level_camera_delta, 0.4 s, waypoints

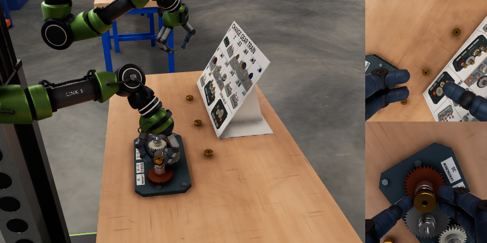R -79 613 788, -1 100 0, -96 -1 28, 33, tips 0 -25 146, 12 24 147, -12 25 146. L -29 447 1156, 0 100 0, 80 0 61, 38, tips 0 28 130, 12 -27 130, -12 -27 131. Base. Camera 698, -1 53 85, 100 2 0

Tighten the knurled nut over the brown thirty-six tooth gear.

R501499500501448498500t500500500i500500500m500500500 L500500500500500500499t500500500i500500500m500500500
